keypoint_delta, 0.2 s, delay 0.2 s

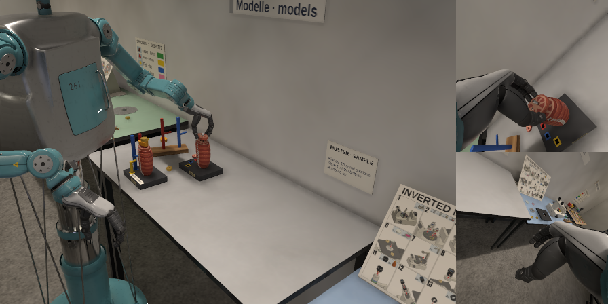R -301 574 777, 1 100 0, 97 -1 -24, 65, tips 15 7 125, 21 87 126, 4 87 125. L -98 577 1468, 2 100 2, -81 3 -58, 36, tips 15 -16 124, 22 -68 126, 4 -68 126. Base. Camera 750, 0 41 91, 100 0 0

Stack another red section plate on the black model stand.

R500500500505500499496500501t500501500i500499500m500500500 L500517500512499508488500491t501485497i499510497m500505498
